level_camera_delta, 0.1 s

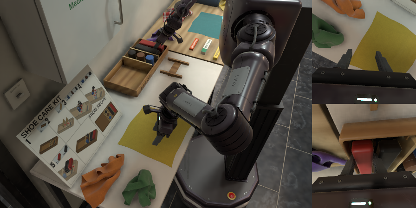R 4 962 1333, -46 86 21, -41 0 -91, 43. L 0 887 634, -34 94 0, 2 0 100, 59. Base. Camera 1781, 0 74 67, 100 0 0

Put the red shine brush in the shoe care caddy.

R500500499500501499515 L500500500500500500500 B500500500
